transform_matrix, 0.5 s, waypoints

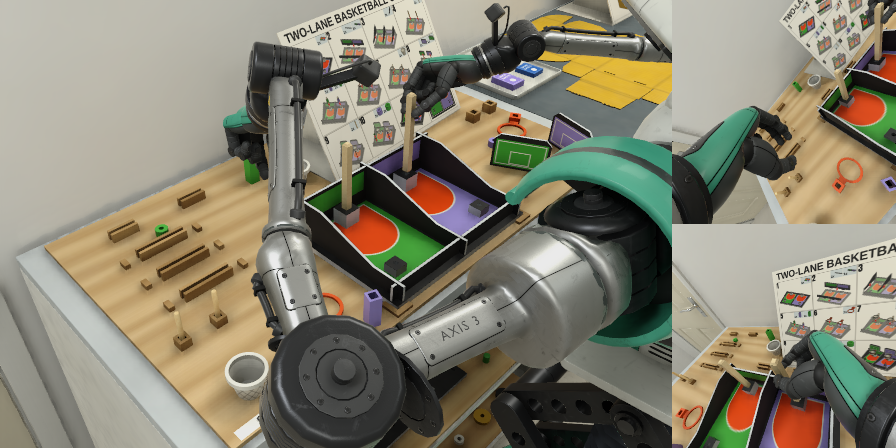R 512 -80 182, -3 80 -60, 100 3 -1, 1, tips 15 36 124, 16 58 125, 7 45 63, -10 43 56, -22 42 51. L 445 280 243, 0 0 -100, -94 34 -1, 24, tips 15 -27 124, 24 -67 125, 6 -66 125, -10 -40 66, -22 -40 59. Base. Camera -109 700 707, 57 -54 -62, -69 -72 0
right matrix: -0.009 1.000 -0.025 0.512 0.603 0.026 0.797 -0.080 0.797 -0.008 -0.603 0.182; gripper: 0.001; thumb: 0.015 0.036 0.124; index: 0.016 0.058 0.125; middle: 0.007 0.045 0.063; ring: -0.010 0.043 0.056; little: -0.022 0.042 0.051
left matrix: -0.339 -0.941 0.005 0.445 -0.941 0.339 -0.002 0.280 0.000 -0.005 -1.000 0.243; gripper: 0.024; thumb: 0.015 -0.027 0.124; index: 0.024 -0.067 0.125; middle: 0.006 -0.066 0.125; ring: -0.010 -0.040 0.066; little: -0.022 -0.040 0.059
base: 0.000 0.000 0.000

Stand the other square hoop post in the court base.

right matrix: -0.013 1.000 -0.023 0.512 0.583 0.026 0.812 -0.081 0.812 -0.002 -0.583 0.178; gripper: 0.000; thumb: 0.016 0.043 0.122; index: 0.017 0.051 0.123; ring: -0.010 0.042 0.056; little: -0.021 0.041 0.052
left matrix: -0.339 -0.941 0.005 0.445 -0.941 0.339 -0.002 0.279 0.000 -0.005 -1.000 0.243; gripper: 0.025; index: 0.024 -0.066 0.125; little: -0.021 -0.040 0.059
